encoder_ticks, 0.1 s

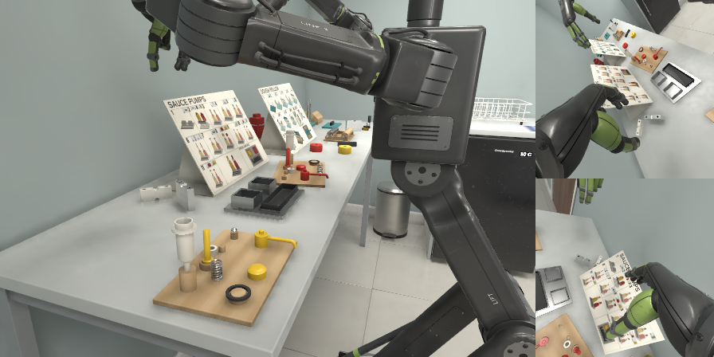R joints 126 58 -86 102 108 -83 14, 441 -221 413, 0 0 -100, 82 57 0, 96, tips 15 -12 123, 21 106 124, 4 106 125, -13 107 122, -28 104 102. L joints 103 35 -70 68 120 -94 -59, 521 151 363, 13 -3 -99, 17 98 0, 64, tips 15 -7 125, 24 -86 125, 6 -86 126, -10 -41 66, -21 -39 60. Torso joints 453. Base. Camera 90 856 372, 28 -91 -31, -96 -29 0
3481,2712,1068,3203,3279,1106,2210,96,15,-12,123,21,106,124,4,106,125,-13,107,122,-28,104,102,3219,2448,1246,2820,3418,976,1375,64,15,-7,125,24,-86,125,6,-86,126,-10,-41,66,-21,-39,60,453,0,0,2048

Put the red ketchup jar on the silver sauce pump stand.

3480,2713,1068,3203,3279,1106,2208,96,15,-12,123,21,106,124,4,106,125,-13,107,122,-28,104,102,3219,2446,1246,2819,3417,977,1376,64,15,-7,125,24,-86,125,6,-86,126,-10,-41,66,-21,-39,60,453,1,-5,2048
